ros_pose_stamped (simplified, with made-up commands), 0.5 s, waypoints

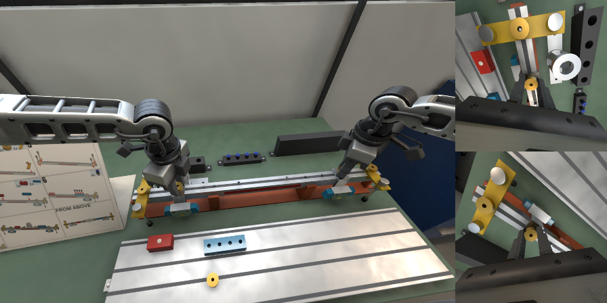R 387 -370 111, 0 0 -100, -76 65 0, 23. L 389 90 110, 0 0 -100, 92 -39 0, 24. Base. Head -7 46. Camera 120 -10 504, 69 -8 -72, -12 -99 0
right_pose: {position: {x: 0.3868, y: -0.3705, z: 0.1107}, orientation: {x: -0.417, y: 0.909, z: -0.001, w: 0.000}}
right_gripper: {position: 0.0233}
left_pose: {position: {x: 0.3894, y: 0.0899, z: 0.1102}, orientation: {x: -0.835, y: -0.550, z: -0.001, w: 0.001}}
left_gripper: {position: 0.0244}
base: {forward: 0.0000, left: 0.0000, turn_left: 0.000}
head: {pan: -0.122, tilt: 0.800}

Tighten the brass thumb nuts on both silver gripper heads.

right_pose: {position: {x: 0.3866, y: -0.3706, z: 0.1107}, orientation: {x: -0.413, y: 0.911, z: -0.001, w: 0.000}}
right_gripper: {position: 0.0001}
left_pose: {position: {x: 0.3889, y: 0.0883, z: 0.1100}, orientation: {x: -0.994, y: -0.106, z: -0.001, w: 0.000}}
left_gripper: {position: 0.0000}
base: {forward: -0.0002, left: 0.0000, turn_left: 0.000}
